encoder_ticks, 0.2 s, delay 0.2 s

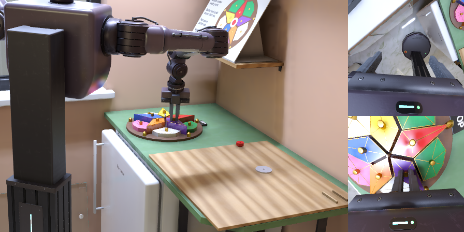R joints 83 48 -101 89 -68 -7 -68, 530 -247 66, 11 4 -99, 31 -95 0, 11. L joints -8 139 43 123 -77 54 154, 358 217 415, 0 0 -100, 0 -100 0, 110. Torso joints 838. Base. Camera -1447 -763 755, 92 24 -32, 27 -96 5
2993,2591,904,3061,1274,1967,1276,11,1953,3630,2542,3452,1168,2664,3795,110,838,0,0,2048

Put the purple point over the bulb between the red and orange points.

2990,2590,903,3059,1278,1966,1275,26,1953,3630,2542,3452,1168,2664,3795,110,838,0,0,2048
